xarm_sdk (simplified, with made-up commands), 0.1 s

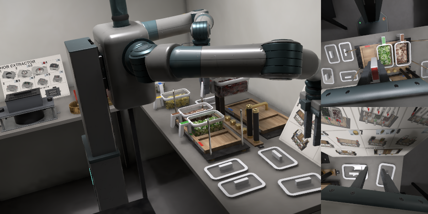R 606 -405 136, -2 1 -100, -16 -99 -1, 50. L 366 -20 263, -1 0 -100, 0 100 0, 22. Base. Camera -214 -1345 820, 25 89 -39, 94 -32 -12
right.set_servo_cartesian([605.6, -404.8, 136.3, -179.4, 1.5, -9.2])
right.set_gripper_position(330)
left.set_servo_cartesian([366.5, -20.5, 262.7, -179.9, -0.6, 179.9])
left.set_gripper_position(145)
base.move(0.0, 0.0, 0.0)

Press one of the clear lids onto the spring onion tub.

right.set_servo_cartesian([618.9, -420.6, 80.2, -179.9, 0.1, -9.1])
left.set_servo_cartesian([366.9, -19.9, 262.2, -179.7, 0.0, 180.1])
left.set_gripper_position(0)
base.move(0.0, -0.1, 0.0)
